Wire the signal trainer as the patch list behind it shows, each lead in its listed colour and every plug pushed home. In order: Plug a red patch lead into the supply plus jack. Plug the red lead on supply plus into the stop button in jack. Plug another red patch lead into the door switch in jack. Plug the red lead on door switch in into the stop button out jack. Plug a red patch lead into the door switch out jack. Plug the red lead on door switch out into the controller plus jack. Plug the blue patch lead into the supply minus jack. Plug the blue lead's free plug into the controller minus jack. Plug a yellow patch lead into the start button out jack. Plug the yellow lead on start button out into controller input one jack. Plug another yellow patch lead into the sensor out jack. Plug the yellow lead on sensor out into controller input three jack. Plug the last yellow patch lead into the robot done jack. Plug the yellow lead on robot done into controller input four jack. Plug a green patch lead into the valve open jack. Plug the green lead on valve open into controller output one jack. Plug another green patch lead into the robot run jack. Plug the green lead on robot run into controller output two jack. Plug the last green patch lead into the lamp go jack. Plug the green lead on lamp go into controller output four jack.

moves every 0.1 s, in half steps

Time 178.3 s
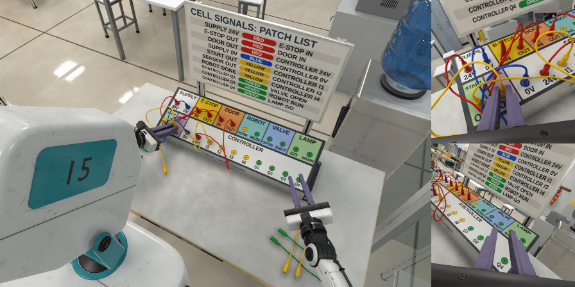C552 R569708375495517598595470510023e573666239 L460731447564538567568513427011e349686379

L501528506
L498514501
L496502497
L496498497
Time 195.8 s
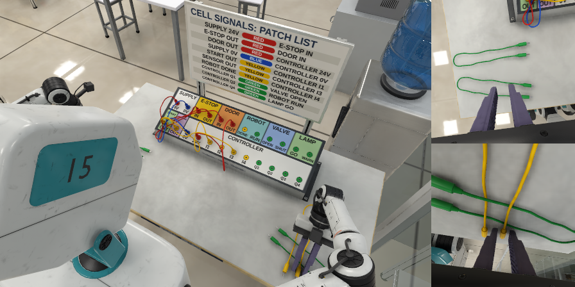C552 R569749308470574440590502457023e571662287 L395707413509598516588500452024e329659363

hold
hold
hold
R500492500
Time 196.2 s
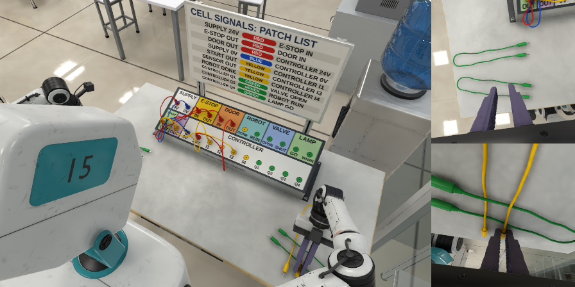C552 R569749308470574440590502457010e571662287 L395707413509598516588500452024e329659363

R496464500
R491432504503500501500
R485406514509502505500
R476390523513504509500
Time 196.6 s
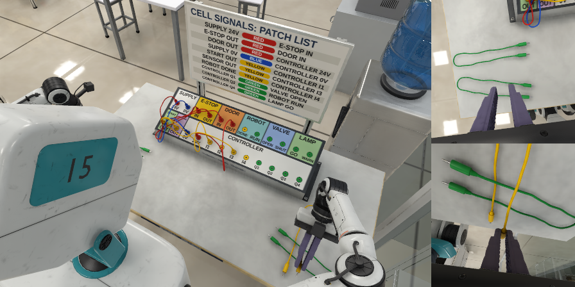C552 R567735309469576443590504457010e572655282 L395707413509598516588500452024e329659363

R466386526523504515500
R461390524533506522500e506464435
R460396522542504526500e505472428
R461402524546500526500
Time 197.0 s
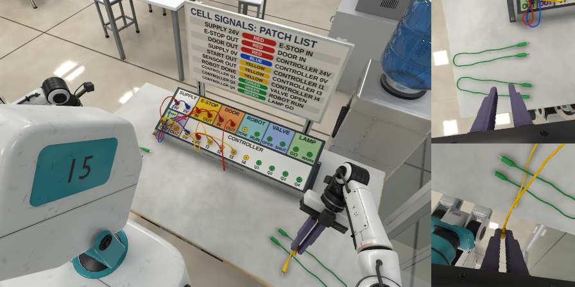C552 R559711315457583464587527458010e574647268 L395707413509598516588500452024e329659363

R465412524548498525500
R467418523549494523500
R467420523551490517500
R462416523552488515500
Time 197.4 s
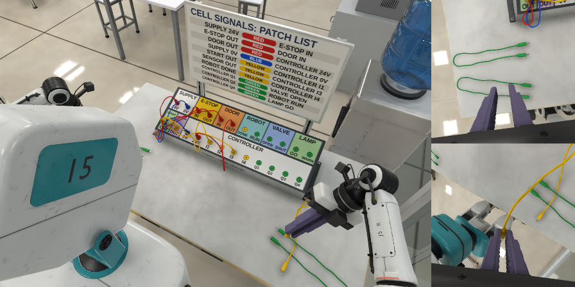C552 R551693321444583494582553478010e574648254 L396707413509598516588500452024e329659363

R460410527552486510500
R459406529551484504500
R456398528548486498500e494486483
R455396527546488493500e493480486
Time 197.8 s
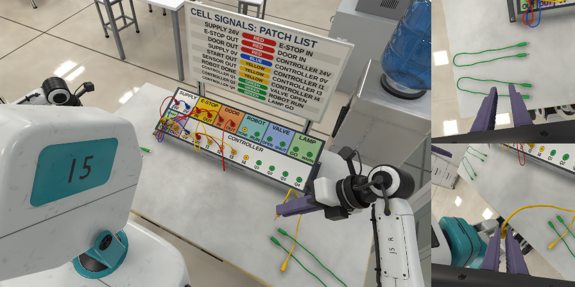C552 R542672327441579519581558510010e573647247 L395707413509598516588500452024e329659363

R462410523540488491500e494480492
R469426520534490492500
R474434520530490492500
R477438520528490493500
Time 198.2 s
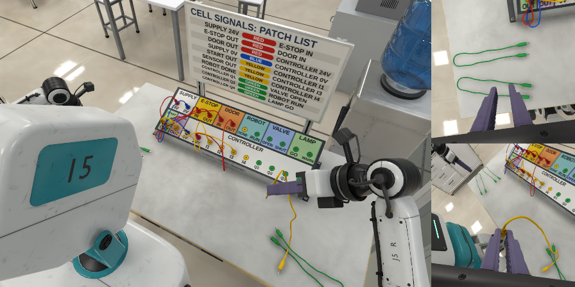C552 R535654333445576535583546531011e572643246 L396707413509598516588500452024e329659363

R475440521528490493500
R472440520528492493500
R471440519525492492500
R471438519525492492500
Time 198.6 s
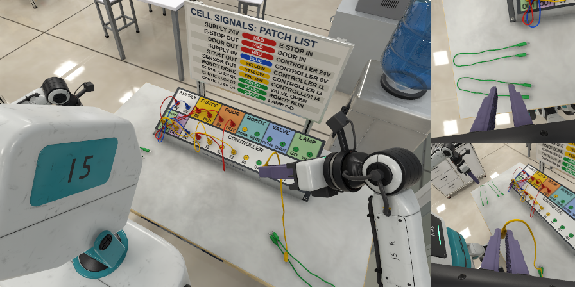C552 R529641337446571546583534545011e571639248 L395707413509598516588500452024e329659363

R469432522526492494500e492474511
R466428526524492495500e489466514
R467440532518494496500
R473458536514498497500
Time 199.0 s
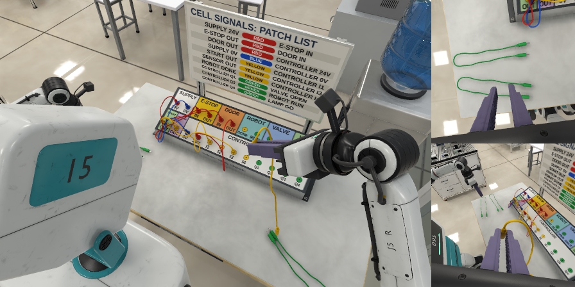C552 R521626343447565554581521554011e569632252 L395707413509598516588500452024e329659363

R485478523
hold
hold
hold
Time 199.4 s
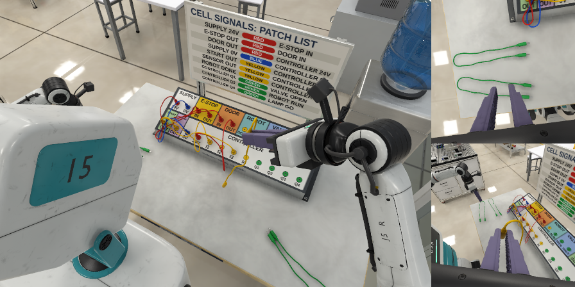C552 R519623346447563557581519555011e568631254 L395707413509598516588500452024e329659363

hold
hold
hold
hold
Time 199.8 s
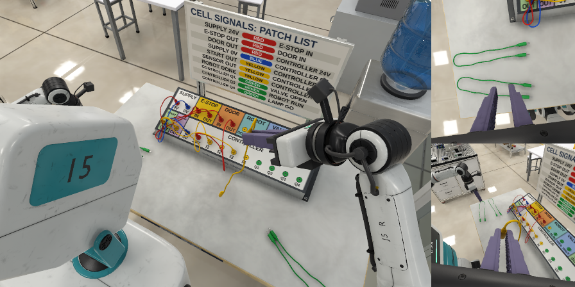C552 R519623346447563557581519555011e568631254 L395707413509598516588500452024e329659363

hold
hold
hold
hold
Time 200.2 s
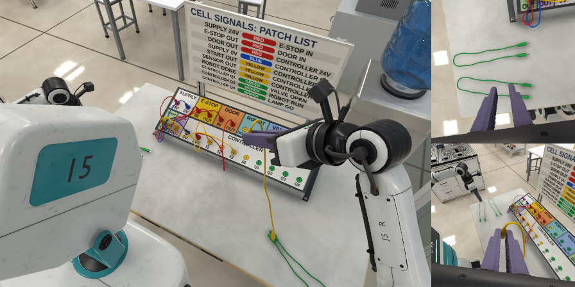C552 R519623346447563557581519555010e568631254 L395707413509598516588500452024e329659363

hold
hold
hold
hold
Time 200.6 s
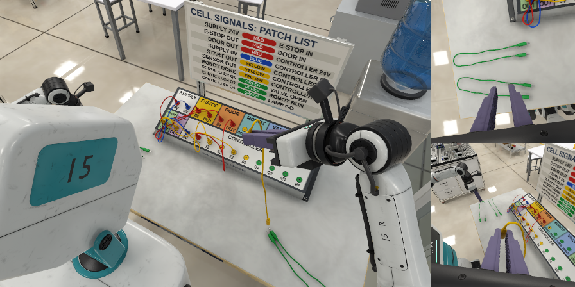C552 R520623346447563557581519555010e568631254 L395707413509598516588500452024e329659363

hold
hold
hold
hold
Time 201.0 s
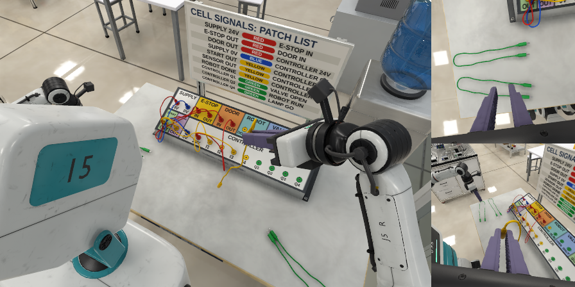C552 R520623346447563557581519555010e568631254 L395707413509598516588500452024e329659363

hold
hold
hold
hold
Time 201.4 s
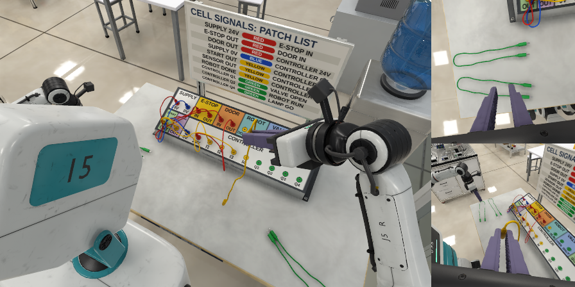C552 R520623346447563557581519555010e568631254 L395707413509598516588500452024e329659363

hold
hold
hold
hold
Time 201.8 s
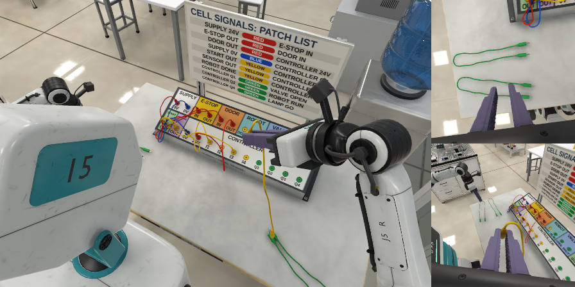C552 R519623346447563557581519555010e568631254 L395707413509598516588500452024e329659363

hold
hold
hold
hold
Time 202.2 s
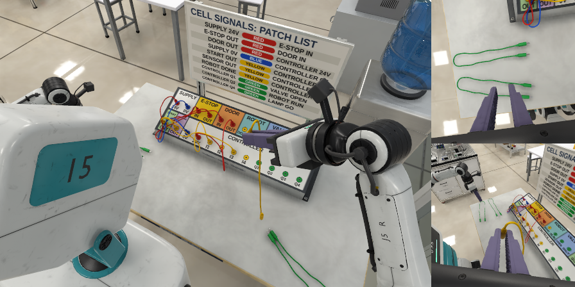C552 R519623346447563557581519555010e568631254 L395707413509598516588500452024e329659363

hold
hold
hold
hold
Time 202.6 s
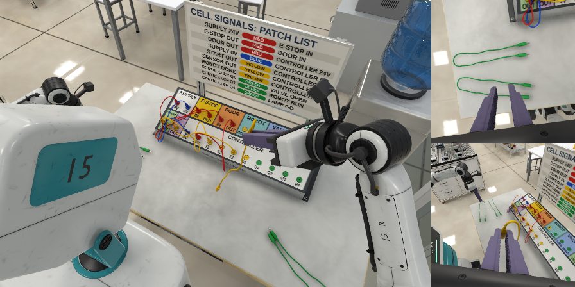C552 R519623346447563557581519555010e568631254 L395707413509598516588500452024e329659363

hold
hold
hold
hold
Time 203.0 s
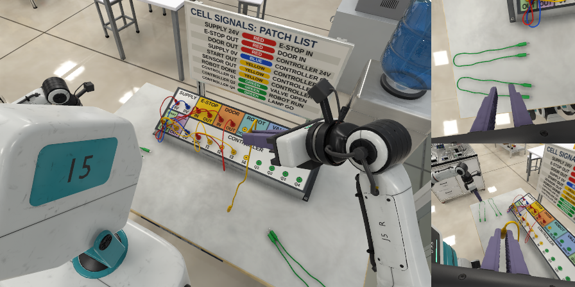C552 R519623346447563557581519555010e568631254 L395707413509598516588500452024e329659363

hold
hold
hold
hold
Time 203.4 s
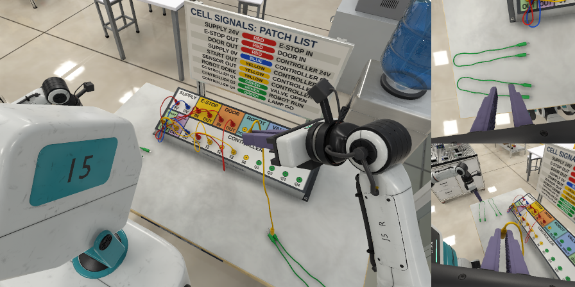C552 R519623346447563557581519555010e568631254 L395707413509598516588500452024e329659363

hold
hold
hold
hold
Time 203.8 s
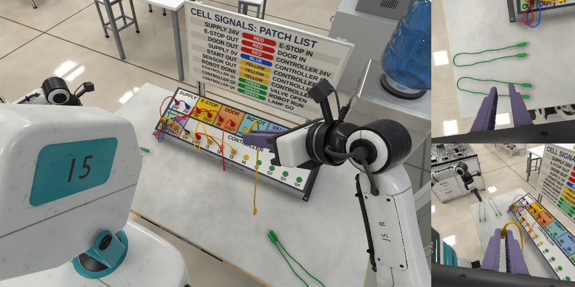C552 R519623346447563557581519555010e568631254 L395707413509598516588500452024e329659363

hold
hold
hold
hold
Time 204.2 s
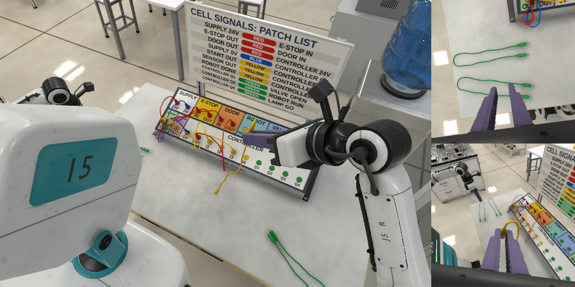C552 R519623346447563557581519555010e568631254 L395707413509598516588500452024e329659363

hold
hold
hold
hold
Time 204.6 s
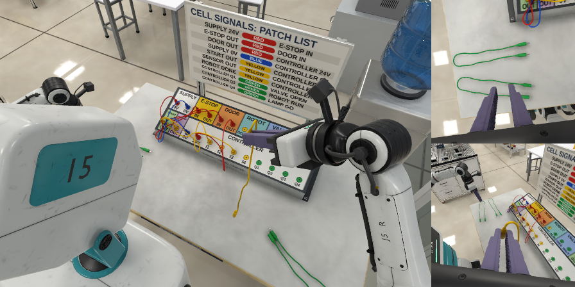C552 R519623346447563557581519555010e568631254 L395707413509598516588500452024e329659363

hold
hold
hold
hold
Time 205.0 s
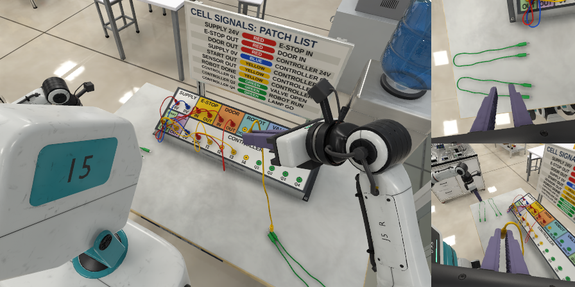C552 R519623346447563557581519555010e568631254 L395707413509598516588500452024e329659363

hold
hold
hold
hold
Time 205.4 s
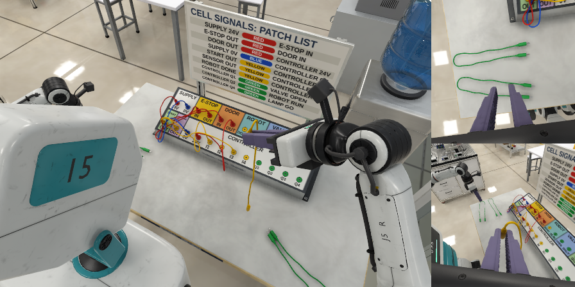C552 R519623346447563557581519555010e568631254 L395707413509598516588500452024e329659363

hold
hold
hold
hold
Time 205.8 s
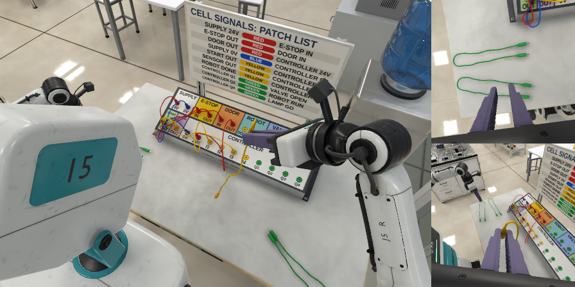C552 R519623346447563557581519555010e568631254 L395707413509598516588500452024e329659363

hold
hold
hold
hold
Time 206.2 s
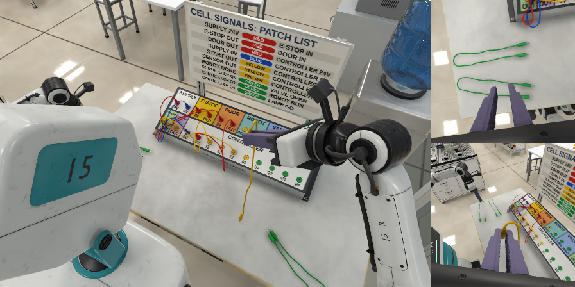C552 R519623346447563557581519555010e568631254 L395707413509598516588500452024e329659363

hold
R503528510503498501500
R506558521504496504500
R511580541510492515500
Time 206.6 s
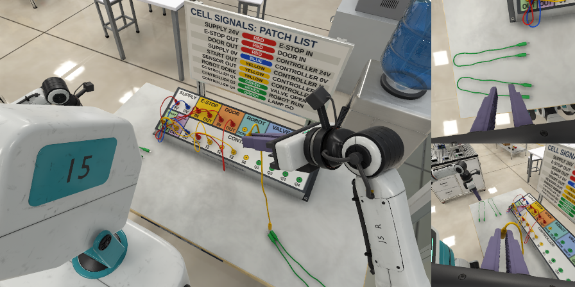C552 R520630349445561557580519557010e570635253 L395707413509598516588500452024e329659363

R515590557516488523500
R517584574523490533500
R517570588527496540500
R517562598528508542500e511552513
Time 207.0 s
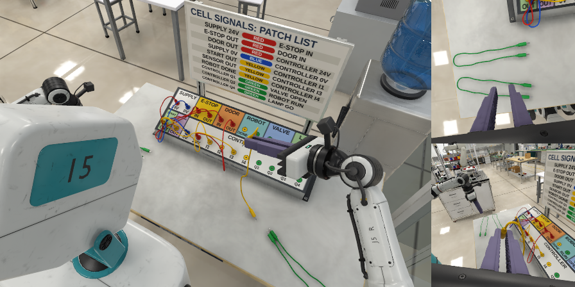C552 R523648365429537560570528566010e574650253 L396707413509598516588500452024e329659363

R519558607527522540500e508546516
R516562608521534534500
R513570607514544529500
R507574599507552519500
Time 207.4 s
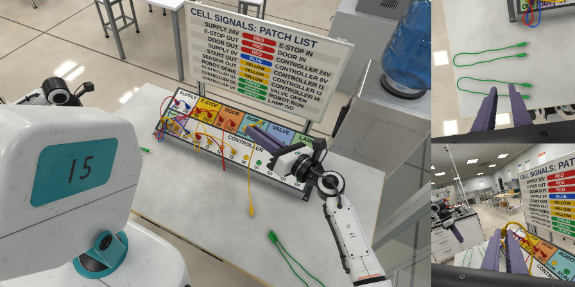C552 R526662389439508579575537554010e576660259 L396707413509598516588500452024e329659363

R503572592502556508500
R499566583496556500500
R498562577491554495500e484448595
R504560572487554487500e474438609
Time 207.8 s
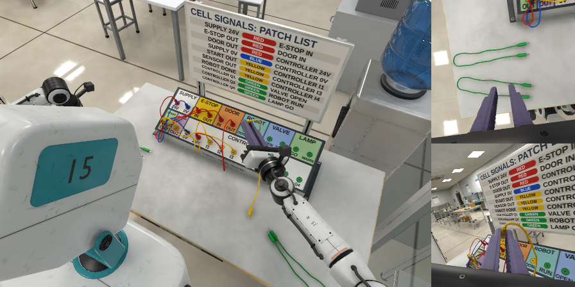C552 R527677407476509597590540519010e575658274 L395707413509598516588500452024e329659363

R508560565481552480500
R506556562478548478500
R502558559476546474500
R501564560472544471500
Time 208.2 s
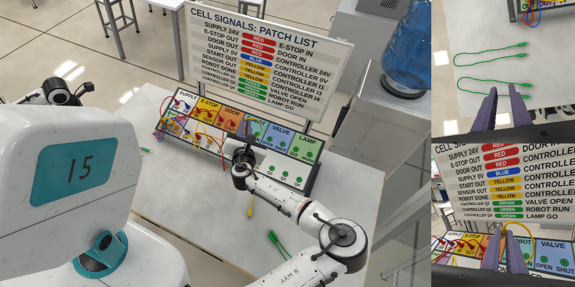C552 R529691420514525596595524480011e563647301 L395707413509598516588500452024e329659363

R501570560472538471500
R505580560479530475500
R509586558484520481500
R507574546490510489500
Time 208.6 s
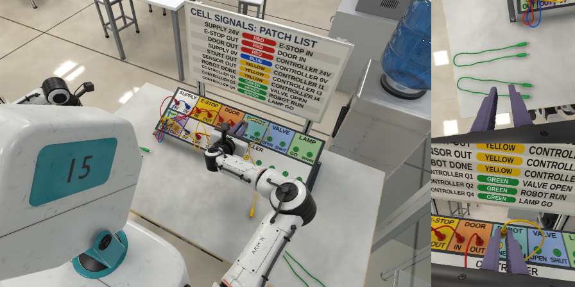C552 R531709433541535584590500456011e543651323 L395707413509598516588500452024e329659363

R503554530
R501526515
R499504507
hold
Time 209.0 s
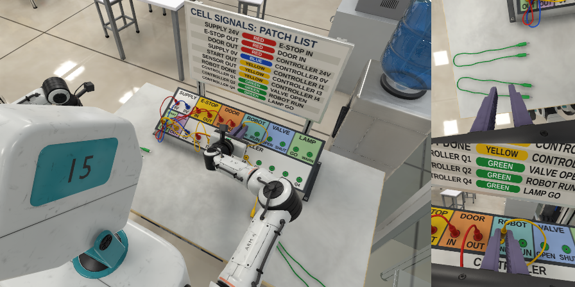C552 R532717436543536583589498455011e539656326 L396707413509598516588500452024e329659363

hold
hold
hold
hold
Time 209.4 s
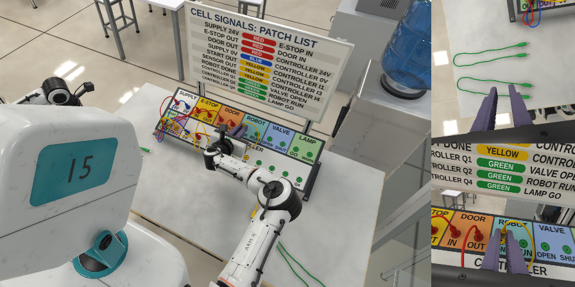C552 R531717437543536583589498455011e539656326 L395707413509598516588500452024e329659363

hold
hold
hold
R500504504
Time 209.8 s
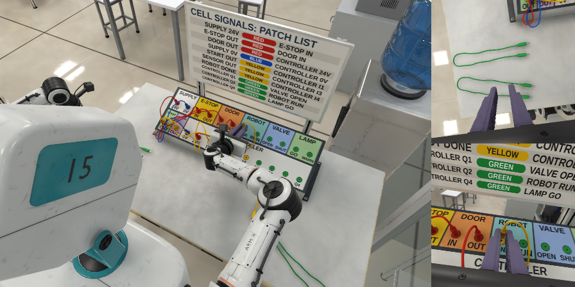C552 R531717437543536583589498455010e539656326 L395707413509598516588500452024e329659363

R502510508
R504514507
R504516507e490506507
R504518507
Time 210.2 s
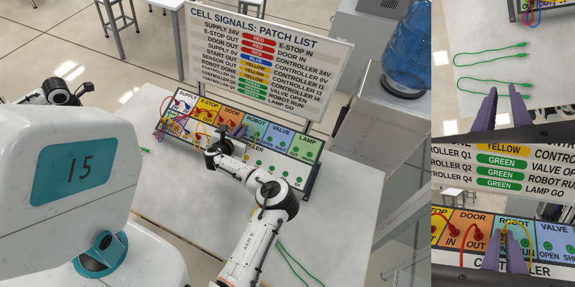C552 R532719438543535583589498455010e538658327 L395707413509598516588500452024e329659363

R503524505
R505538511
R506548517
R507550514
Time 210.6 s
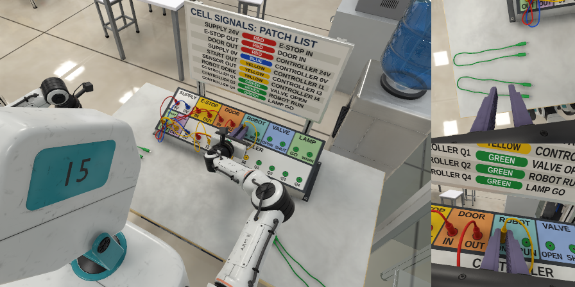C552 R533721440544532584589498454011e536662329 L395706413509598517588500452024e329659363

R504546509
R499530503
R494512496
R495508498
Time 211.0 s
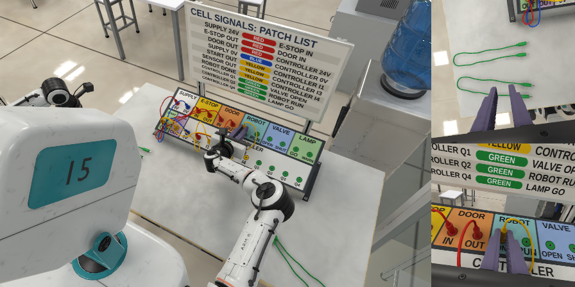C552 R533721439544533583589498454011e537661328 L395707413509598516588500452024e329659363

hold
R496506502
hold
R496504502
R495498498
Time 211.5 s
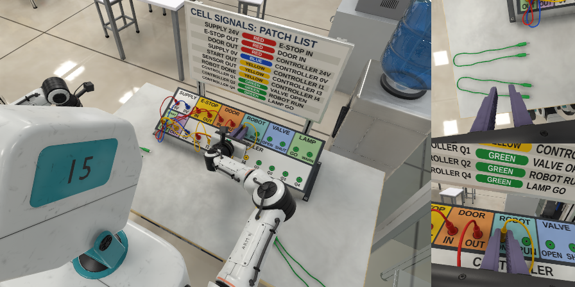C552 R533721439544535583589498454011e537660328 L395707413509598516588500452024e329659363

R493490495
R492480493
R490472494
R491476495
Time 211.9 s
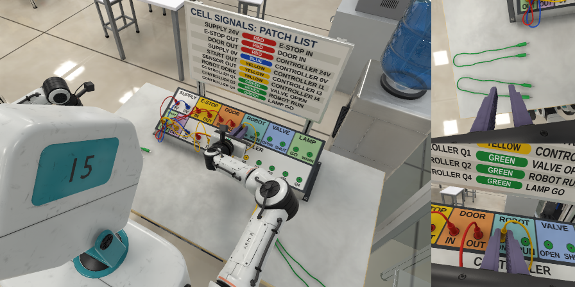C552 R531719438543536583589498455011e538658327 L396707413509598516588500452024e329659363

hold
hold
hold
hold
hold
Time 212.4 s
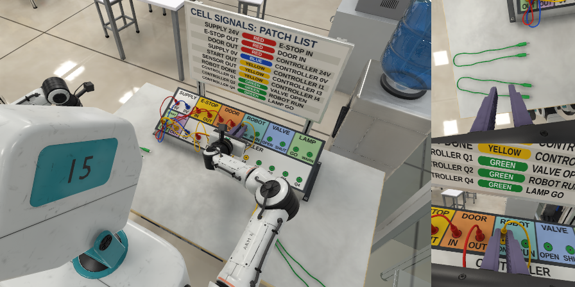C552 R531718438543536583589498455011e538657327 L395707413509598516588500452024e329659363

R502502499
R502502499
hold
hold
R503502501
